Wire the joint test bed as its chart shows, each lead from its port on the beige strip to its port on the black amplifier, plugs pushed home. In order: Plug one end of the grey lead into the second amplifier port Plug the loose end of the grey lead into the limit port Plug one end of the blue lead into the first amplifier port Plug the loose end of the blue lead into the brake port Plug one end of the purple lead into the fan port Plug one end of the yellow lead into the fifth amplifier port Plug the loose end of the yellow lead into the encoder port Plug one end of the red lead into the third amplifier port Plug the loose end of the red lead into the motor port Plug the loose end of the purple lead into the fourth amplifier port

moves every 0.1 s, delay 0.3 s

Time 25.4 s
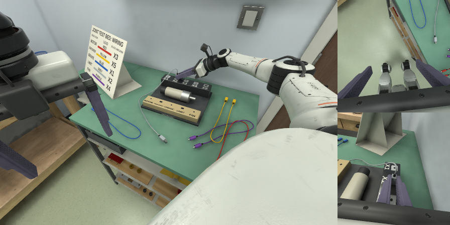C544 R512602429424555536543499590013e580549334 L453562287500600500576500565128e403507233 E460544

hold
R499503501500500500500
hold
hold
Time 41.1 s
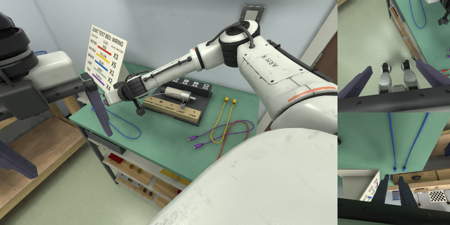C544 R429605377434559547437490423028e540531340 L453563287500600500576500565128e403506232 E460544

hold
hold
hold
hold
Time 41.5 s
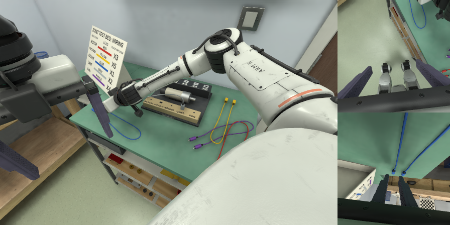C544 R425609378434558548442501418028e535533339 L453564287500600500576500565128e403507233 E460544

R491502507
R481504514500501501500
R475508518500501501500
R474512519500501501500
R482514513
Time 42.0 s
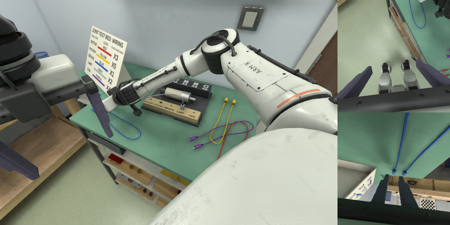C544 R421610382434557548442500419028e530534338 L453563287500600500576500565128e403507232 E460544

R492516506500501500500
R497513503
R499508501
R500504500
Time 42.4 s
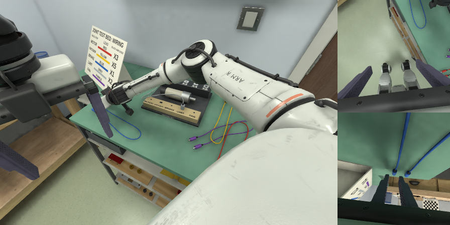C544 R414616387434557548441500419028e521539335 L453563287500600500576500565128e403507232 E460544

hold
hold
R500501500500500500472
hold
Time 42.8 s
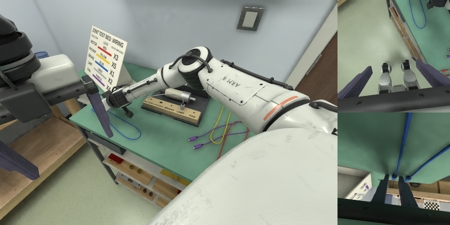C544 R413619388434557549440500420028e519542334 L453563287500600500576500565128e403507232 E460544

R500500500
hold
hold
hold
hold
